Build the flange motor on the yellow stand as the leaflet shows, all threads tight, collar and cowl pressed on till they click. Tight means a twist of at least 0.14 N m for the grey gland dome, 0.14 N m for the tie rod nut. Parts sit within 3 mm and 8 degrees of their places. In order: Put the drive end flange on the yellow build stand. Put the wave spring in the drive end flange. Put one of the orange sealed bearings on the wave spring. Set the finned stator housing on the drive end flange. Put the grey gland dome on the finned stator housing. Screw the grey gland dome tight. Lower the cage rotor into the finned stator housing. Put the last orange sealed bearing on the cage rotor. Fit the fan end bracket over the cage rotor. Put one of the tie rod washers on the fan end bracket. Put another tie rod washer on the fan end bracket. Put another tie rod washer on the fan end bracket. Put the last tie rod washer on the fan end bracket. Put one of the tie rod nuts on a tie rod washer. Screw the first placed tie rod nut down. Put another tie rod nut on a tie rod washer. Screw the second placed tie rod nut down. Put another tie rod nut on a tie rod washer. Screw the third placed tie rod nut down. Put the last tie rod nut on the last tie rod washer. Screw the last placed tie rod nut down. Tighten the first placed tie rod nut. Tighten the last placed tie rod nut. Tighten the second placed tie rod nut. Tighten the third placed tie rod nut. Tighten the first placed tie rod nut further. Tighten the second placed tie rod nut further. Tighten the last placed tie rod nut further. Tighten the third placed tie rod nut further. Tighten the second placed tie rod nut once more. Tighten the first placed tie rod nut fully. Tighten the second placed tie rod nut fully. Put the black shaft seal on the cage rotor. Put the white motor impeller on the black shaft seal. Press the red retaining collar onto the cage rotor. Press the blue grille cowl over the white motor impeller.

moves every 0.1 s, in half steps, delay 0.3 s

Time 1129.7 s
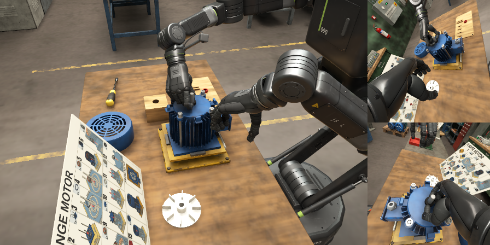C539 R506629428537593497490501401012t518528606i517567607m506544564r490542557l479541552e543579512 L531606375497600503572504431060t515490625i521416626m504416625r487415622l472413609e612599346

R503498501t500497500i500502500
Rt499497500i499502500
Rt499494500i499505500m500500502r500500501l500499501
Rt499494500m500499505r500500502l501498503
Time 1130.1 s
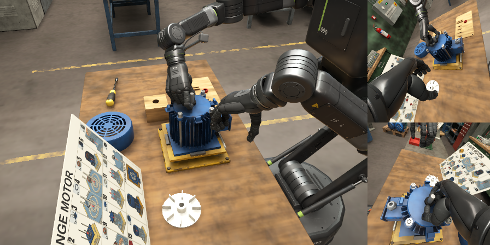C539 R506630428537593497490501401015t518526606i518569607m506544565r490542559l478541553e542579513 L531606375498600503572504431060t515490625i521416626m504416625r487415622l472413609e612599347

Rm500500506l500499504
Rm500500506r500500502l500499504
R502498503r500500502l500500503
hold
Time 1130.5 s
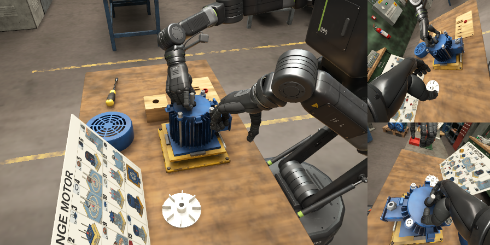C539 R506630428537593497490501401024t517520606i517574607m506543570r490541560l479539556e543579512 L531606375497600503572504431060t515490625i521416626m504416625r487415622l472413609e612599346

R502494503m500500501r500500502l501500502
R501482502r500500502e498484497
R501468502r500500502
R503462501
R504466500r500499501
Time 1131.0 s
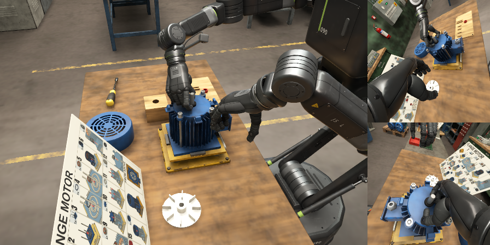C539 R506629428537593497490501401024t517519606i517574607m506544574r490541563l479539559e542578513 L531606375498600503572504431060t515490625i521416626m504416625r487415622l472413609e612599346

R503478501r500499501
hold
Rr500499501
hold
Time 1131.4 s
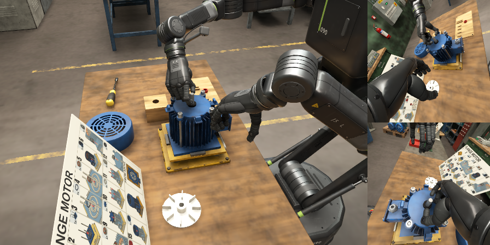C539 R506623428537593497490501401024t517519606i517574607m506544574r490541565l479539560e542575513 L531606375497600503572504431060t515490625i521416626m504416625r487415622l472413609e612599346

hold
Lt500503500i499497500m500505498r500501500
Lt500509501i498490501m500519489r500516495l501508501
Lt500516500i496483500m501537469r501538478l503527496
Lt500518498i495483498m502533460r502540459l507548473
Lm502519463r504526457l506538455
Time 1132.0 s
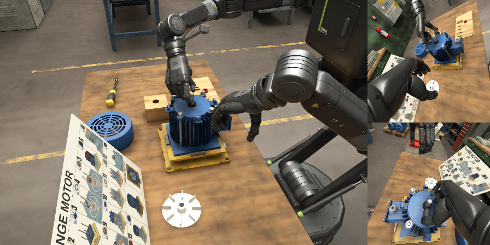C539 R506622428537593497490501401024t517519606i517574607m506544574r490540566l479539560e542575513 L531606375497600503572504431060t515492625i520414626m504419624r487416621l472413609e612599346

Lt500507498m501505479r502509470l503518459
Lr500502488l500500478
Lm500500497r500501493l500499492
Li500498499r500500495
